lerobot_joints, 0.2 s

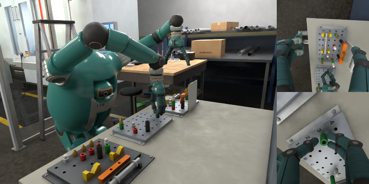R joints 140 37 -110 96 117 -65 106, 469 5 41, 2 -3 -100, 86 -50 3, 18, tips 0 -18 145, 12 17 147, -12 17 147. L joints 137 97 -86 109 -63 104 43, 417 333 226, 0 0 -100, 100 -1 0, 126, tips 0 75 145, 12 -74 147, -12 -74 147. Torso joints 406. Base. Camera 908 -757 390, -56 78 -27, 82 57 -4
{"right_j1.pos": 139.7, "right_j2.pos": 36.9, "right_j3.pos": -109.7, "right_j4.pos": 96.0, "right_j5.pos": 117.2, "right_j6.pos": -64.8, "right_j7.pos": 105.6, "right_grip.pos": 14, "right_thumb_x.pos": 0.0, "right_thumb_y.pos": -18.3, "right_thumb_z.pos": 145.5, "right_index_x.pos": 11.5, "right_index_y.pos": 16.5, "right_index_z.pos": 146.6, "right_middle_x.pos": -11.5, "right_middle_y.pos": 17.4, "right_middle_z.pos": 147.0, "left_j1.pos": 137.1, "left_j2.pos": 97.0, "left_j3.pos": -85.7, "left_j4.pos": 109.1, "left_j5.pos": -63.2, "left_j6.pos": 104.3, "left_j7.pos": 43.1, "left_grip.pos": 100, "left_thumb_x.pos": 0.0, "left_thumb_y.pos": 75.1, "left_thumb_z.pos": 145.4, "left_index_x.pos": 11.5, "left_index_y.pos": -74.0, "left_index_z.pos": 146.6, "left_middle_x.pos": -11.5, "left_middle_y.pos": -74.0, "left_middle_z.pos": 146.6, "t1.pos": 405.7, "forward.pos": 0.0, "left.pos": 0.0, "turn_left.pos": 0.0}

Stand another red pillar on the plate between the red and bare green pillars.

{"right_j1.pos": 139.7, "right_j2.pos": 36.9, "right_j3.pos": -109.6, "right_j4.pos": 96.0, "right_j5.pos": 117.2, "right_j6.pos": -64.8, "right_j7.pos": 105.6, "right_grip.pos": 17, "right_thumb_x.pos": 0.0, "right_thumb_y.pos": -20.1, "right_thumb_z.pos": 145.4, "right_index_x.pos": 11.5, "right_index_y.pos": 18.8, "right_index_z.pos": 146.5, "right_middle_x.pos": -11.5, "right_middle_y.pos": 18.4, "right_middle_z.pos": 147.0, "left_j1.pos": 137.1, "left_j2.pos": 97.0, "left_j3.pos": -85.7, "left_j4.pos": 109.1, "left_j5.pos": -63.2, "left_j6.pos": 104.3, "left_j7.pos": 43.1, "left_grip.pos": 100, "left_thumb_x.pos": 0.0, "left_thumb_y.pos": 75.1, "left_thumb_z.pos": 145.4, "left_index_x.pos": 11.5, "left_index_y.pos": -74.0, "left_index_z.pos": 146.6, "left_middle_x.pos": -11.5, "left_middle_y.pos": -74.0, "left_middle_z.pos": 146.6, "t1.pos": 405.7, "forward.pos": 0.0, "left.pos": -0.1, "turn_left.pos": 0.0}
